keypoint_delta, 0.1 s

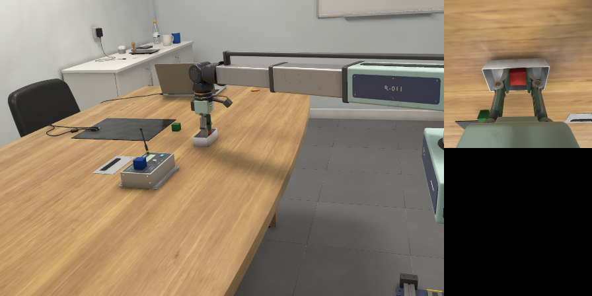R -92 518 1613, 0 100 0, -31 0 -95, 28. Base. Camera 551, -2 34 94, 100 7 0

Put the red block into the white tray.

R500508500507500521493500479 B500500500
